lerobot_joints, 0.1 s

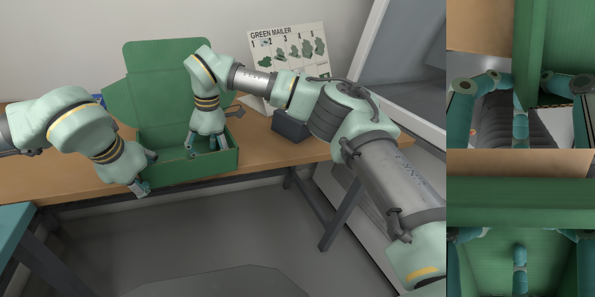R joints 96 14 -86 72 -127 119 40, 570 -53 16, 1 0 -100, -93 36 -1, 46, tips 0 -34 145, 25 14 145, -27 15 145. L joints 97 39 -85 123 -131 101 8, 476 113 29, 35 -15 -92, 63 -69 35, 14, tips 0 19 144, 11 -10 142, -9 -5 140. Torso joints 173. Base. Camera 105 -14 401, 77 -13 -62, -17 -99 0
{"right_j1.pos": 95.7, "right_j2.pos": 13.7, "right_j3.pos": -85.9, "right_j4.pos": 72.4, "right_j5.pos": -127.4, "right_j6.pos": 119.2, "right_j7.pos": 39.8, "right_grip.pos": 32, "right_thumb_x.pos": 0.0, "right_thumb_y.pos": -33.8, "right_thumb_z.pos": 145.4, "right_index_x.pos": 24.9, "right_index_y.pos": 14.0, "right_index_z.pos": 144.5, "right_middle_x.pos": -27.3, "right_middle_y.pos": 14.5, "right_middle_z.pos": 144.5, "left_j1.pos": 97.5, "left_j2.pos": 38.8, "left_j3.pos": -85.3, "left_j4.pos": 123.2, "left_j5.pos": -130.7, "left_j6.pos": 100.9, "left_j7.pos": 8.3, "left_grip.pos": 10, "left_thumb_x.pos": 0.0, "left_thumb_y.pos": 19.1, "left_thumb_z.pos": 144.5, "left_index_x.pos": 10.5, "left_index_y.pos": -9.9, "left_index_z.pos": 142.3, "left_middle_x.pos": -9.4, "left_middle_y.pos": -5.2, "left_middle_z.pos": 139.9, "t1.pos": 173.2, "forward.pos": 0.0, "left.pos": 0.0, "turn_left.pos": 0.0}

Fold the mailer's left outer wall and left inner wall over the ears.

{"right_j1.pos": 94.9, "right_j2.pos": 13.6, "right_j3.pos": -86.1, "right_j4.pos": 72.2, "right_j5.pos": -127.3, "right_j6.pos": 118.9, "right_j7.pos": 39.4, "right_grip.pos": 38, "right_thumb_x.pos": 0.0, "right_thumb_y.pos": -35.1, "right_thumb_z.pos": 146.2, "right_index_x.pos": 30.2, "right_index_y.pos": 17.3, "right_index_z.pos": 146.8, "right_middle_x.pos": -30.3, "right_middle_y.pos": 17.4, "right_middle_z.pos": 146.1, "left_j1.pos": 96.2, "left_j2.pos": 39.8, "left_j3.pos": -84.5, "left_j4.pos": 122.9, "left_j5.pos": -130.6, "left_j6.pos": 99.4, "left_j7.pos": 8.4, "left_grip.pos": 0, "left_thumb_x.pos": 0.0, "left_thumb_y.pos": 1.4, "left_thumb_z.pos": 135.6, "left_index_x.pos": -6.9, "left_index_y.pos": 3.7, "left_index_z.pos": 130.2, "left_middle_x.pos": 5.8, "left_middle_y.pos": 3.5, "left_middle_z.pos": 130.7, "t1.pos": 172.6, "forward.pos": 0.0, "left.pos": 0.0, "turn_left.pos": 0.0}
